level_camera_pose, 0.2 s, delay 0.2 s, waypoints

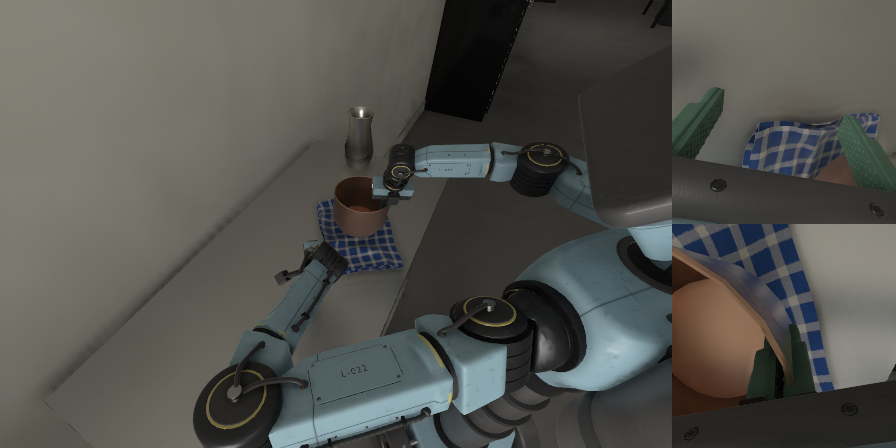R 148 653 679, -7 97 22, 100 7 2, 3. L -73 657 457, -24 82 53, -10 -56 82, 94. Camera 743, -1 73 68, 100 1 0
R537663420493597522600507502003 L482664364476582553490444582094

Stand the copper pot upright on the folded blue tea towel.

R537664420492597522600508502000
